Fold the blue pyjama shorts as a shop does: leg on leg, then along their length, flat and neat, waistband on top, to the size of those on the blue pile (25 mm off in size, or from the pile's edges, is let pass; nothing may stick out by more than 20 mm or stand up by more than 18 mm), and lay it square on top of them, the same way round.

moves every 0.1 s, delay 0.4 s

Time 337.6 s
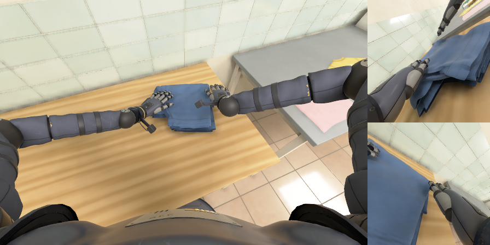C558 R534639362501598519504481598029t556604574i526643597m505653602r482644598l460624585e596549304 L470647358520593531448537423030t557397575i527357597m504347602r482355597l460377585e385577287 E500557

R508499502e506500495 L500509498t499499500r500501501
Re501501499 Lt499499500i500500501r500502502
Lt501500500i500501502m501502503r500503503
Li500502503r500504504
Lt499500500m501503504
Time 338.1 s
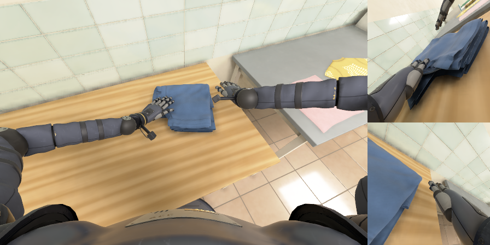C558 R548637365499599515499485599029t556604574i526643597m505653602r482644598l460624585e607550296 L470654354522592531447538424030t556397574i527356596m504346600r482353596l460377585e385582284 E500557

Lt499500500i501502503m501503504r500504505
Lt501501500i501502503
Lt501501501i501503503m502503504
R500501500 Li501501501m502504504r501504505
Li501501501m502504504r501505505
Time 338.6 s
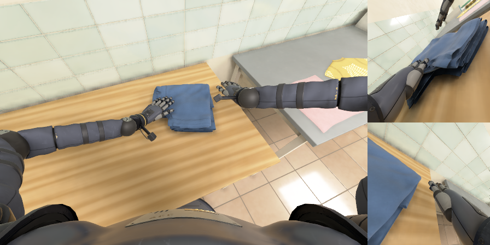C558 R549637365499599515498485599029t556604574i526643597m505653602r482644598l460624585e608551296 L471654354523592532447539425030t556396574i526355596m504345600r482354595l460377585e386584283 E500557

R500501501 Li501502503
Li500503503
Lr500504505
L499507498
L499510498m502503504
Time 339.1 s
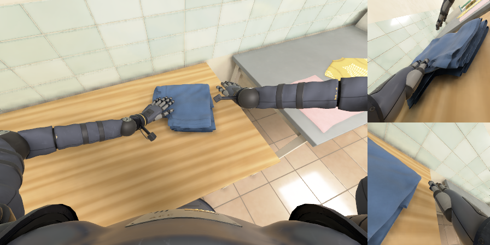C558 R549637365499599515498485599029t556604574i526643597m505653602r482644598l460624585e608551296 L471654354523592532447539425030t556396575i527356596m504346601r483354597l460377585e386584283 E500557

L499511498
L499512498i500503503
L499512498i500504504m501505506r499506506
L499512497
L499513497m501506506r499507507
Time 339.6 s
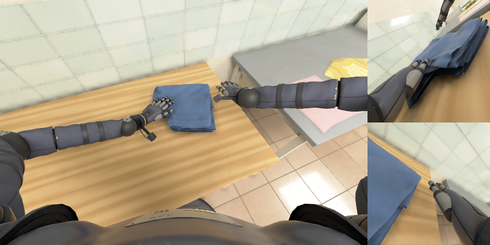C558 R549637365499599515499485599029t556604574i526643597m505653602r482644598l460624585e608551296 L471655354523592533447540425031t556396575i527356596m504346601r483354596l460377585e386584283 E500557

L499514497i500505506
L499514497t500500501m502507507r500507508
L498515497
Li500506507m502507508r500508509
L499515497t501501501m502508508l501501501
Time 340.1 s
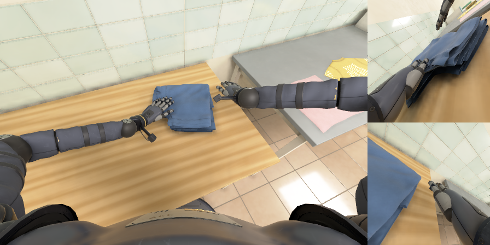C558 R549637365499599515499485599029t556604574i526643597m505653602r482644598l460624585e608551297 L471655354523591534448541425031t555396574i527355595m504345600r482354595l460377585e386586281 E500557

L498516497t501501502i500507508m502508509r500509510
L498516496
Lm502509509
Lt497500502i500508508r499510510
L498517496i500508509m502509510
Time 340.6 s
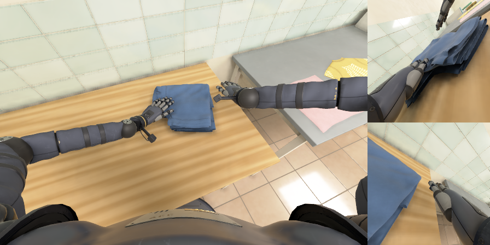C558 R549637365499599515499485599029t556604574i526643597m505653602r482644598l460624585e608551297 L471656355524591535448542426030t555395573i527355595m504345600r482354595l460377585e386587281 E500557

Lt500502502
Lt501502502i501508509m502509510r500510510l499500500
hold
L498518496t501502502i501509509r500510510
Lm502510510
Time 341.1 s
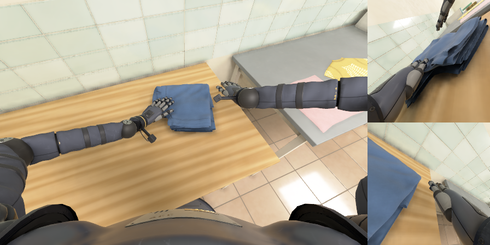C558 R549637365499599515499485599029t556604574i526643597m505653602r482644598l460624585e607551297 L471656355524590536448543426030t555395574i526356595m504346601r482354596l461378585e386588280 E500557

hold
L498519496t501501502r500510510
hold
hold
Lr500511510
hold
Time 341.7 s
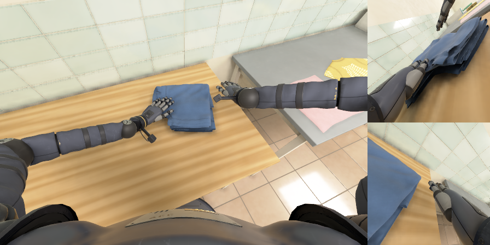C558 R549637365499599515499485599029t556604574i526643597m505653602r482644598l460624585e607551297 L471656355525590536448544426030t555397574i527356596m504346602r482355597l460377585e386588280 E500557

Li500509509
hold
Lr500510511
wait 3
L498510496
L498501496492500504500
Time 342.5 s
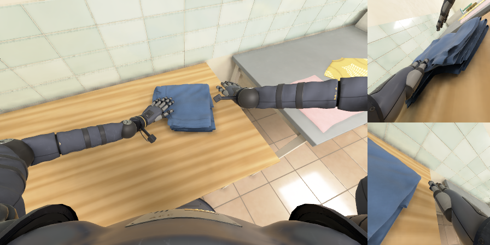C558 R549637365499599515499485599029t556604574i526643597m505653602r482644598l460624585e607551297 L471656355525590536448544427030t556396574i527356596m504346602r482355597l460377585e386589280 E500557

L499492498
L498486498494500503500r500508507
L494488498496503502500t500499499i501503503m501504503r499505504
L490494498497507501500i501500500m500501500
L482498498498509500500i500494494m499495495r499499498
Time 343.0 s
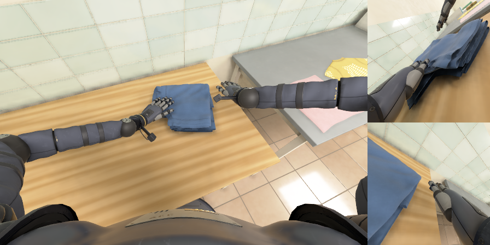C558 R549637365499599515499485599029t556604574i526643597m505653602r482644598l460624585e608551296 L471653354523591533448541425027t556397576i527360600m505350605r483358601l460377585e385586281 E500557

L475500498499510499500t501500499i499493493m498493494r500497496
L469500496500510499500i499494494m499494494r500495495
L465499495500510499500t499500500m499496496r500495495
L464499496499510499500r500495496
L464499496499510499500r500497497
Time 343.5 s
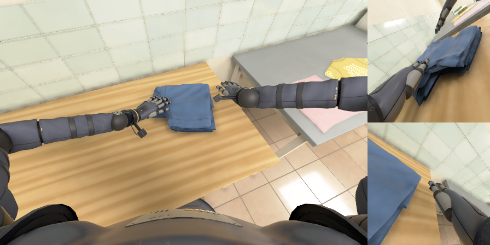C558 R549637365499599515498485599029t556604574i526643597m505653602r482644598l460624585e608551296 L465649353525593527439537430025t556396575i527361602m506352607r482363605l460378585e381576283 E500557

L466500497500511499500r500498498
L469501497500511499500
L469504496499512499500
L469507497500512498500
L472511498500512498500
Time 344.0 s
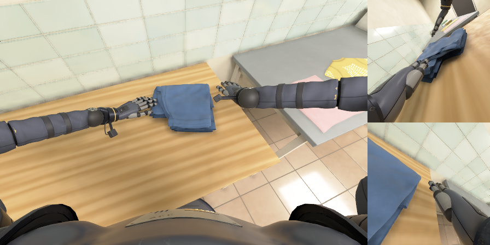C558 R549637365499599515499485599029t556604574i526643597m505653602r482644598l460624585e608551296 L446649350532592521427538443030t555396575i527357597m504346602r482356598l460378585e373570275 E500557

L476514498499512499500
L482517499499509499500
L487519499499507499500
L492519499500504500500
L496516500500502501500
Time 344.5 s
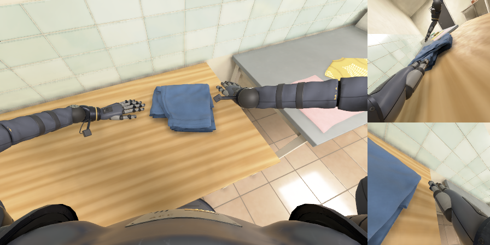C558 R549637365499599515498485599029t556604574i526643597m505653602r482644598l460624585e608551296 L430652348538591514417540461030t555396575i527357597m504346602r482355597l460378585e373571274 E500557

L499510500
hold
L500500500500500500500
hold
hold
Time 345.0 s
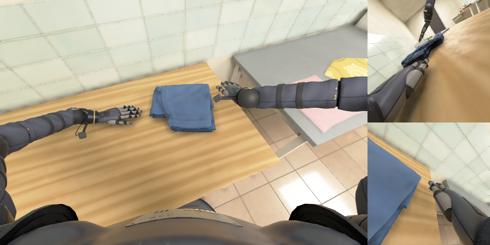C558 R549637365499599515499485599029t556604574i526643597m505653602r482644598l460624585e608551296 L424662348540591509414541469030t555396575i527357597m504346602r482355597l460378585e379578279 E500557

R493500500501500500500
R485501499502501500500
R477502499504502500500
R471503500506503500500
R468505500506503500500e473508518
R468506500506503500500e457485528
R470506500506502499500e448473530
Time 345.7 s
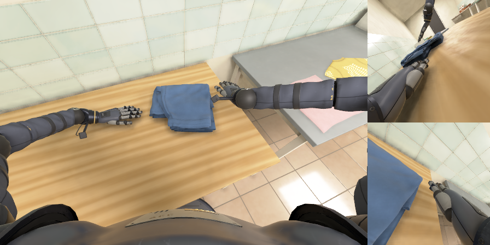C558 R546637365499599516499484599029t556604574i526643597m505653602r482644598l460624585e606552297 L424662348540591509414541469030t555396575i527357597m504346602r482355597l460378585e380578280 E500557

R471506501506502499500e450485523
R470508500506503499500e459502515
R470511500505503499500e462512511
R474515500504503500500e464513508
R481517500504502500500e469513505
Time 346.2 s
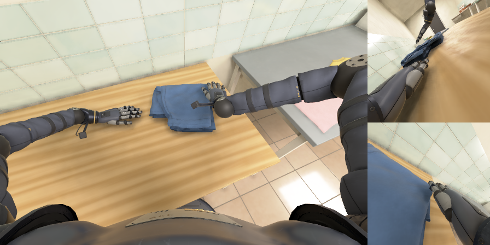C558 R530640365500597526504474596029t556604574i526643597m505653602r482645598l460624585e587549309 L424662348540591509414541469030t555396575i527357597m504346602r482355597l460378585e379578279 E500557

R489517500e476510503
R496515500e486509501
R500509499e494506500
Re498502500
hold
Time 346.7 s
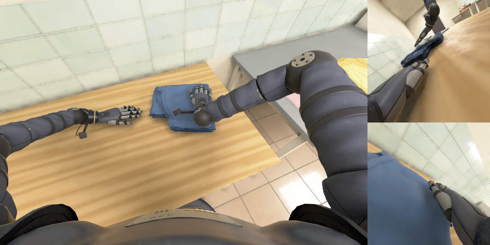C558 R515647366503593536509464593029t556604574i526643597m505653602r482645598l460624585e567554315 L424662348540591509414541469030t555396575i527357597m504346602r482355597l460378585e380578279 E500557

R500500500
hold
R500503500
R500506499
R500507499
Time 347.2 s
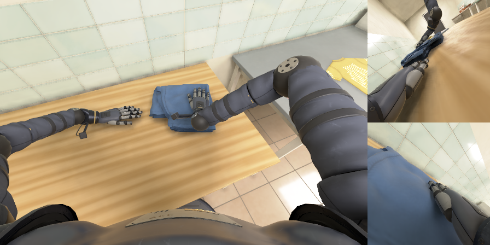C558 R513651366503593537509463593029t556604574i526643597m505653602r482645598l460624585e563556315 L424662348540591509414541469030t555396575i527357597m504346602r482355597l460378585e380579280 E500557

R500507499
R500507499500500500500
R500507499
R500507498m500498502
R500508498t500500501m500498503
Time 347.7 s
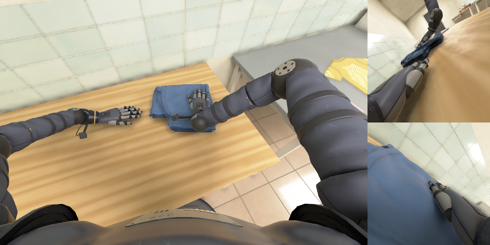C558 R513653366503593537509463593030t556604574i527644597m504654601r482645597l460624585e562558315 L424662348540591509414541469030t555396575i527357597m504346602r482355597l460378585e380579280 E500557

R500509498m500497504
R500510498i500497503m500496505r501498503
R501511498t499500501i501496504m501495506r501497504
R501511497t500499501i501496505m501495507r501496505
R501512497t500499502i501495506m501494508
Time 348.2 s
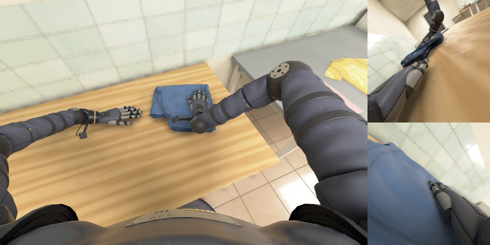C558 R513655366503592539509461592032t556604574i526646594m504656598r482647595l460624585e560559315 L424662348540591509414541469030t555396575i527357597m504346602r482355597l460378585e380579280 E500557

R501513497t501498502m501493508r501495506
R500513497i500494507
R500514497t500498503i500494507m500492508r500494506
Rr500494507
R500514496i500493507m500492509
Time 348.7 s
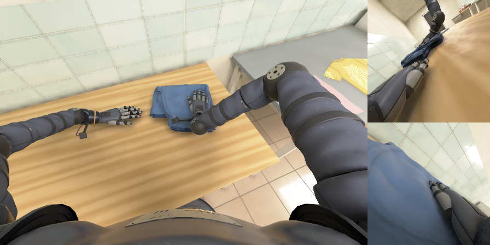C558 R513656367503591541509459591031t555605573i527646594m504656599r482647595l460624585e559560316 L424662348540591509414541469030t555396575i527357597m504346602r482355597l460378585e380579280 E500557

R500515496i499493508m500491509r500493507
Rm499491510
R500514496i499493508r500493507
Rt500498503i499492508m499490510r500493508
Ri499492508m499490511
Ri499492508
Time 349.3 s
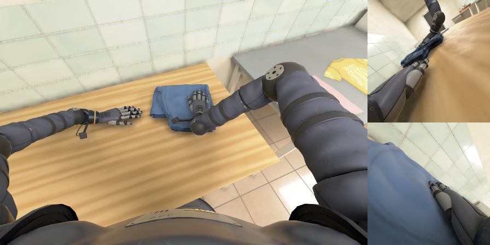C558 R514656367503591542510458590031t555604574i527645595m505655599r483646596l460624585e558560316 L424662348540591509414541469030t555396575i527357597m504346602r482355597l460378585e380579280 E500557

Ri499492508m499490511r499493508
Ri499492509
Rm499489511r499492508
R500514496
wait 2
Rm499489511
Ri498492508
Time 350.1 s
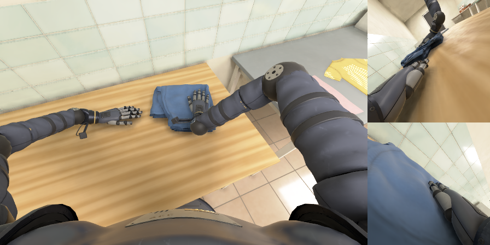C558 R514656367504591542509458590030t555604574i527644596m505654601r483645597l460624585e558560316 L424662348540591509414541469030t555396575i527357597m504346602r482355597l460378585e380579280 E500557

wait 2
R499506495492499500500
R499496494490499501500e512490501
R500484494489501501500t500500501e522486500
R501474493490500501500t499500500i500495505r501496503e530484498
R503471493492500501500t500501499i501498501m500495504r501500500e528485497
R506473494493500501500t500501498i501505495m500502498r501505495e522483497
R510476494494500501500i501507493m501508493
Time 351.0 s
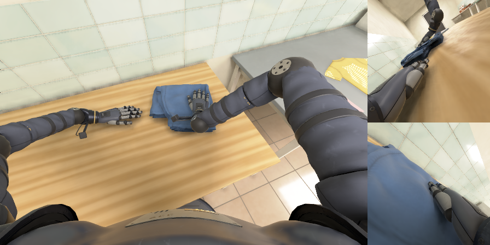C558 R513652366503593537509463592028t555603576i525640601m504650605r481641601l460624585e560557315 L424662348540591509414541469030t555396575i527357597m504346602r482355597l460378585e380578279 E500557

R515478493495500500500m501509492r500505495
R522479492495500500500m501506493
R528481490495500500500i500501499m500502497e534484488
R533483489495500500500m500501498e541493483
R537486489495500501500e546496478
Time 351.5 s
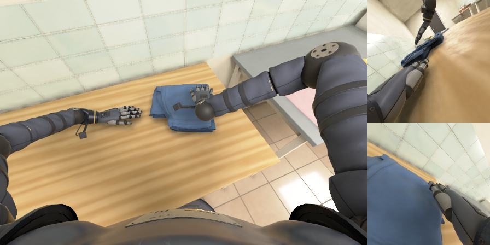C558 R517638361502597525509475596027t555604575i526642599m504649607r483643600l460624585e574548314 L424662348540591509414541469030t555396575i527357597m504346602r482355597l460378585e380578279 E500557

R541488489496500501500e548498473
R543491488496500500500e549504468
R537495489496500500500e538507471
R528498492e527505477
R514500496499500500500e515502487
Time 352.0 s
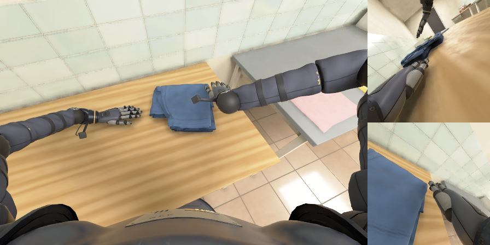C558 R532629356502599517509483598030t555604574i527643597m505653602r482645597l460624585e594540306 L424662348540591509414541469030t555396575i527357597m504346602r482355597l460378585e380578279 E500557

R504500500
hold
hold
R494502503501500500500
R488504507503500500500
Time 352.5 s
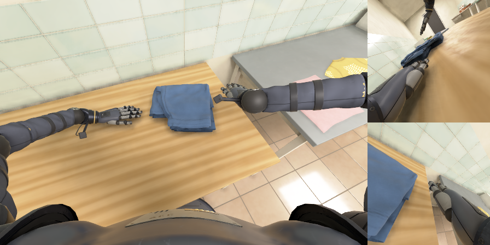C558 R549627351501599512509488599030t555604574i527643597m505653602r482645597l460624585e611543293 L424662348540591509414541469030t555396575i527357597m504346602r482355597l460378585e379578280 E500557

R481508512505500500500
R476511516506501499500
R475513517506501499500
R477514517507500500500
R479516516507500500500
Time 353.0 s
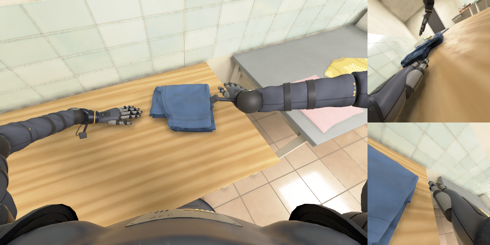C558 R546627353501599514509486599030t555604574i527643597m505653602r482645597l460624585e609544295 L424662348540591509414541469030t555396575i527357597m504346602r482355597l460378585e380578280 E500557

R479517515507500500500e464503520
R479517516507500500500e451486525
R480517517507500499500e446483523
R483520515506500499500e448493517
R487522513505500499500e455500511
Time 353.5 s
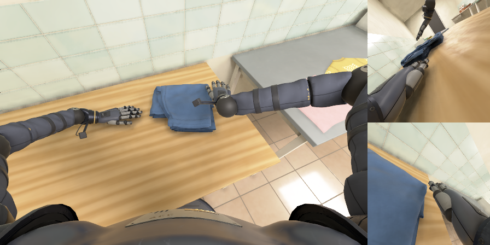C558 R532636363502596526510474596030t555604574i527643597m505653602r482645597l460624585e596553304 L424662348540591509414541469030t555396575i527357597m504346602r482355597l460378585e380578280 E500557

R493519508e468504506
R498516502e480506503
R500510499e492505501
Re499502500
hold
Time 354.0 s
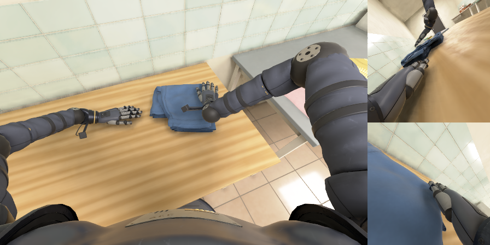C558 R523647372504593537509463593030t555604574i527643597m505653602r482645597l460624585e569549315 L424662348540591509414541469030t555396575i527357597m504346602r482355597l460378585e380578279 E500557

hold
hold
R500503500
R500505500
R499506499
R499506499500501500500
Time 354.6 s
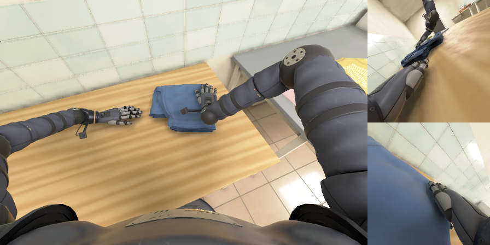C558 R523650372504593537509463592030t555604574i527643597m505654601r482645597l460624585e564550316 L424662348540591509414541469030t555396575i527357597m504346602r482355597l460378585e380578280 E500557

R500507499m500499501
R500507499m500499502
Rm500498503
R500502500499500500500
Rm500496505
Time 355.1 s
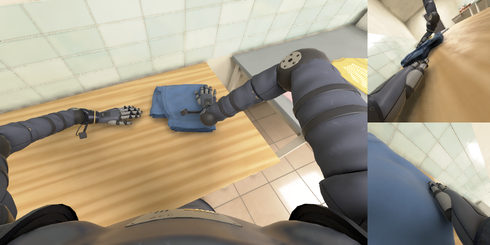C558 R523652372504593537510463592030t555604574i527644597m504654601r482645597l460624585e563553316 L424662348540591509414541469030t555396575i527357597m504346602r482355597l460378585e380578280 E500557

Rt501500500m500496505
R500500500i500498502m500495505
R501493499m500495505
R502484498498499501500m500495505
R501473497497498501500e521481498
R501465496497499500500i500501499m500499501e532484495
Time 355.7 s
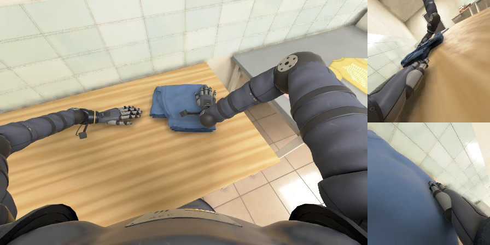C558 R523654372504593537510462592031t555604574i527644596m504656600r482645597l460624585e563554316 L424662348540591509414541469030t555396575i527357597m504346602r482355597l460378585e380578280 E500557

R503466494497500500500m500502498e533487492
R505471492496500501500m500503497e530490492
R507473490495500501500e531489490
R510474487496500501500
R513476483496500500500e525482489
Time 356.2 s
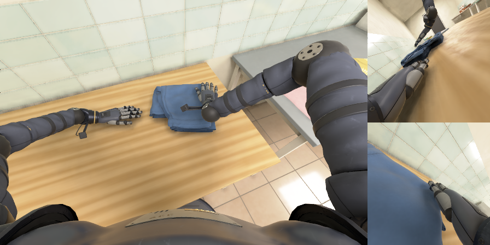C558 R523643370503594534509465593028t556604574i527643598m504650605r482645597l460624585e571547314 L424662348540591509414541469030t555396575i527357597m504346602r482355597l460378585e380578279 E500557

R516476479495500500500e531488485
R519478476495500500500
R522480474496500501500e535490479
R525483470496500501500e537496475
R527484467495500500500e540501470
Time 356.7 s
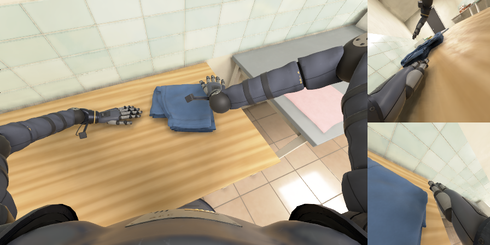C558 R528628363502596527509473596030t556604574i527644597m504653602r482645597l460624585e587539309 L424662348540591509414541469030t555396575i527357597m504346602r482355597l460378585e380578279 E500557

R530487465495500500500e541503465
R531490464496500500500e541508460
R526494469496500500500e534510463
R519497477497500500500
R510499488
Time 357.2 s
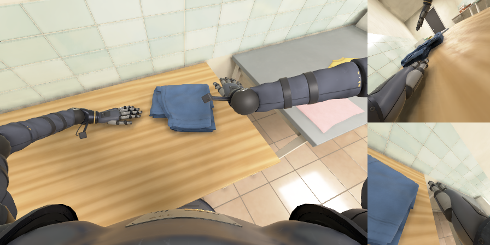C558 R539618349501598520509480597030t556604574i527644597m504653602r482645597l460624585e607536296 L424662348540591509414541469030t555396575i527357597m504346602r482355597l460378585e380578279 E500557

hold
R500500501499500500500
R500500501
hold
hold
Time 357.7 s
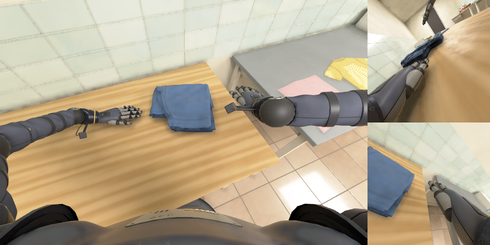C558 R552614333501599514509486599030t556604574i527644597m504653602r482645597l460624585e622540279 L424662348540591509414541469030t555396575i527357597m504346602r482355597l460378585e380578280 E500557

hold
L501492502501500500500
L502483505502499499500
L504475508503499499500
L507473510503499499500
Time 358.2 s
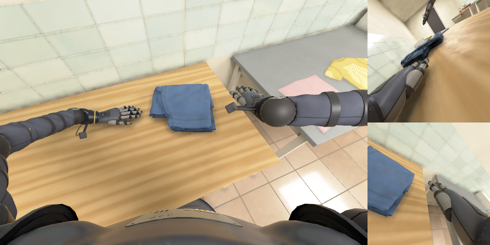C558 R552614333501599513509487599030t556604574i527644597m504653602r482645597l460624585e622540279 L424662348540591509414541469030t555396575i527357597m504346602r482355597l460378585e380578280 E500557

L510477513503499499500
L513484513502499500500
L518488515501498500500
L522490517500498500500
L527491518500498500500
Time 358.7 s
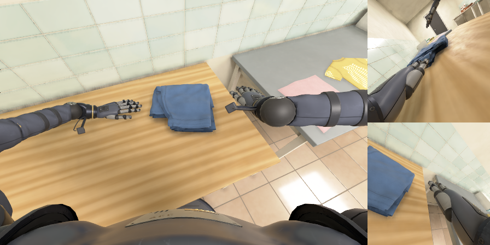C558 R552614333501599513509487599030t556604574i527644597m504653602r482645597l460624585e622540279 L426652352541590513415543469030t555396575i527357597m504346602r482355597l460378585e377573278 E500557

L529493519500498501500
L531494519500498501500
L531495519500498500500
L531496517500498500500
L532498515
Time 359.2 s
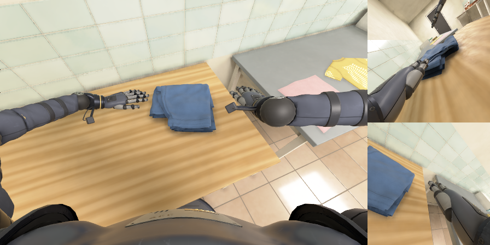C558 R552614333501599513509487599030t556604574i527644597m504653602r482645597l460624585e622540279 L437645360540590516416543467030t555396575i527357597m504346602r482355597l460378585e380572283 E500557

L533500515500498500500
L533503514
L529508511501499500500
L522512508501499501500
L512515504
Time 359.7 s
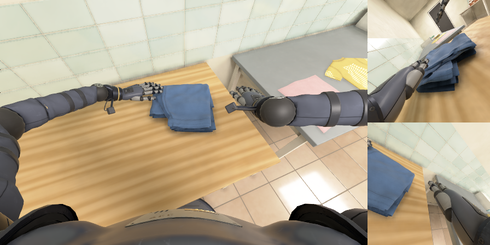C558 R552614333501599513509487599030t556604574i527644597m504653602r482645597l460624585e622540279 L454643370539591516417543464030t555396575i527357597m504346602r482355597l460378585e389572293 E500557

L504516501
L501510500
L500503500
hold
hold
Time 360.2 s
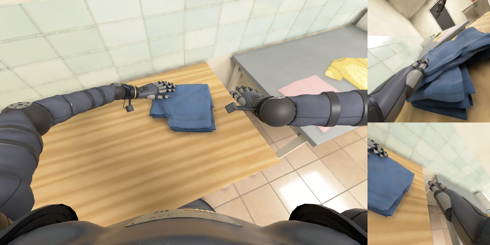C558 R552614333501599513509487599030t556604574i527644597m504653602r482645597l460624585e622540279 L468648376538591517417542463030t555396575i527357597m504346602r482355597l460378585e399577299 E500557

hold
L499503500
L499506500
L500507500
L500506500
L499507499
L499507499m500502502
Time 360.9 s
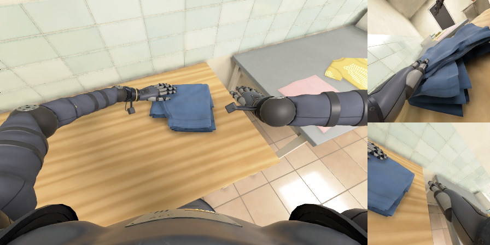C558 R552614333501599513509487599030t556604574i527644597m504653602r482645597l460624585e622540279 L468651376538591518417542463030t555396575i527357597m504346602r482355597l460378585e401579299 E500557

L499507500t501500499
L499508500
L499509499l501500500
L499509499m501503503r501502502
L499510499m501503504
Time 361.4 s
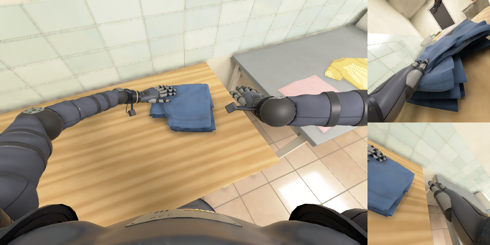C558 R552614333501599513509486599030t556604574i527644597m504653602r482645597l460624585e622540279 L468654376539590518417543463030t555396575i527356597m504345600r482355596l460377585e403581298 E500557

L499511499t502501501m501504504r501502503
L498512499t502501502i500503503m500504505r500503504l500501502
L498513499m500505505
L498513499i499504504m500505506r500504505
L498514499498500503500t502502503
